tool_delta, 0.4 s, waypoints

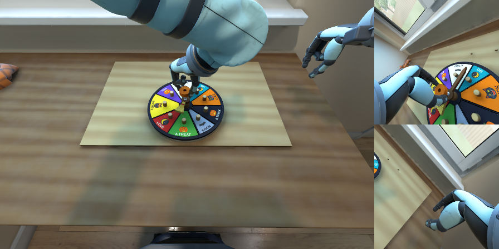R 291 232 310, -1 100 0, 0 0 100, 14, tips 13 21 105, 13 58 106, 5 37 62. L -7 285 292, 0 100 0, 81 0 -59, 14, tips 13 -21 104, 13 -56 105, 6 -38 53. Base. Head 0 35. Camera 1155, 0 84 54, 100 0 0

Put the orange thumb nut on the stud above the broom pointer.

R500500500500500500501t500500500i500500500m500500499 L501500502500500500486t501489497i502511497m500500500 B500500500
